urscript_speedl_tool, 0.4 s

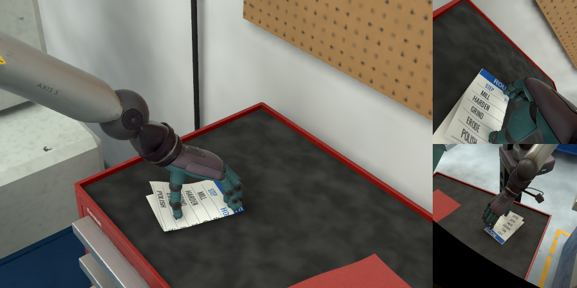R -14 698 748, 9 98 -15, 93 -3 36, 78, tips 15 0 124, 21 93 126, 4 93 126, -12 94 122, -28 95 107. Camera 720, 1 60 80, 100 -1 0

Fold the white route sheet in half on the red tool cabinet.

speedl(in_tool([-0.004, 0.000, -0.003, 0.00, 0.00, 0.00]), a=5)
rq_move(48)
set_thumb([0.000, 0.000, 0.000])
set_index([0.000, 0.000, 0.000])
set_middle([0.000, 0.000, 0.000])
set_ring([0.000, 0.000, 0.000])
set_little([0.000, 0.000, 0.000])
